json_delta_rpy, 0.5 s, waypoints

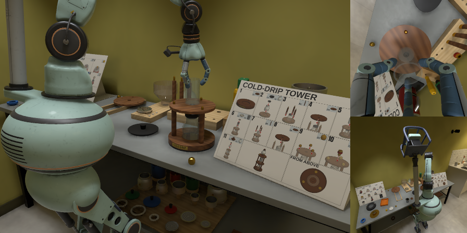R 306 -266 251, 10 0 -99, 99 0 10, 53, tips 0 -36 146, 29 16 146, -30 16 146. Base. Camera -582 -761 473, 79 51 -34, 54 -84 0

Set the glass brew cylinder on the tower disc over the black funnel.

{"arm": {"position": {"x": 0.2, "y": 0.0, "z": -7.5}, "rotation": {"roll": 0.0, "pitch": 0.0, "yaw": -0.1}, "grip": 0.27, "thumb": {"thumb_x": 0.0, "thumb_y": 12.3, "thumb_z": -3.5}, "index": {"index_x": -12.6, "index_y": -6.8, "index_z": -4.4}, "middle": {"middle_x": 13.4, "middle_y": -10.2, "middle_z": -5.0}}}
